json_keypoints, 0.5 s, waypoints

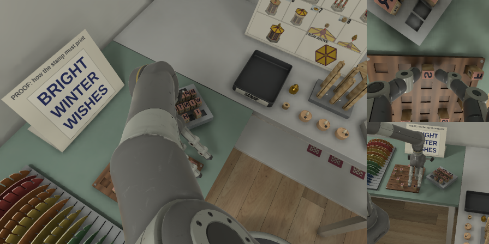R 596 119 35, -6 -3 -100, -87 -48 7, 24, tips 0 -25 176, 30 125 157, 0 23 178, -30 125 157. Camera 310 263 749, 40 -28 -87, -51 -86 5
{"arm": {"points": [604.0, 123.2, 154.9, 615.5, 129.6, 33.6, 577.0, 108.4, 36.8], "thumb": [0.0, -24.9, 176.1], "index": [30.3, 125.1, 156.7], "middle": [0.0, 22.5, 178.1], "ring": [-30.3, 125.0, 156.7]}}

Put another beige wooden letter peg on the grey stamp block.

{"arm": {"points": [603.8, 123.1, 154.8, 605.7, 124.3, 34.3, 586.6, 113.8, 35.9], "thumb": [0.0, -10.3, 171.8], "index": [30.3, 115.6, 164.7], "middle": [0.0, 1.2, 170.8], "ring": [-30.3, 115.0, 164.4]}}
